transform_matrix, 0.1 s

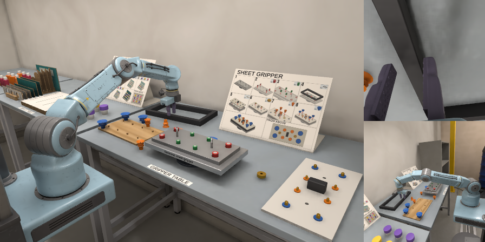R 746 142 893, 1 0 -100, 99 11 1, 34. Base. Camera -241 -801 1370, 69 62 -37, 66 -75 -4
matrix: -0.110 0.994 0.008 0.746 0.994 0.110 0.005 0.142 0.004 0.009 -1.000 0.893; gripper: 0.034
base: 0.000 0.000 0.000

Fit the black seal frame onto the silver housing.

matrix: -0.110 0.994 0.008 0.743 0.994 0.110 0.005 0.142 0.004 0.008 -1.000 0.879
